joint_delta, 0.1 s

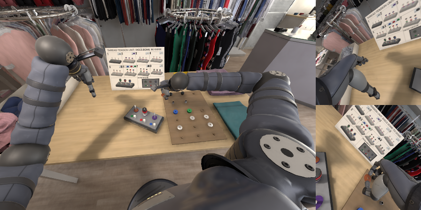R joints 82 70 -89 125 42 -71 75, 519 -292 112, 11 -3 -99, 98 -18 11, 10, tips 17 29 106, 18 64 108, 6 45 63, -10 43 56, -22 42 51. L joints 67 7 -38 92 24 -111 41, 609 47 238, 0 0 -100, -100 0 0, 96, tips 15 12 123, 21 -106 124, 4 -106 125, -13 -107 122, -28 -104 102. Torso joints 653. Base. Camera 120 -37 544, 59 -32 -74, -47 -88 0

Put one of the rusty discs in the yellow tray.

R492512508436495540474490t501505498i501494497m500500501r500500500l500500500 B500500500
